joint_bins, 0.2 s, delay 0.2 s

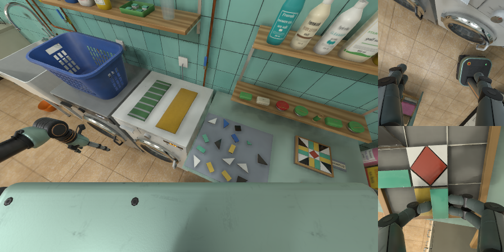R joints -51 62 46 121 -41 27, 18 -735 23, 0 0 -100, -16 -99 0, 27, tips 0 -24 130, 12 20 131, -12 20 131. L joints -29 79 103 73 -64 104, 345 511 158, 0 0 -100, 0 -100 0, 126, tips 0 75 145, 12 -74 147, -12 -74 147. Torso joints 856. Base. Camera 118 -1 801, 50 0 -87, 0 -100 0

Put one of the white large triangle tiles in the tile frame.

128 128 128 128 128 128 75 128 129 128 128 128 128 128 128 128 128 128 128 128 128 128 255 128 128 128 128 128 128 128 128 128 128 128 128 128
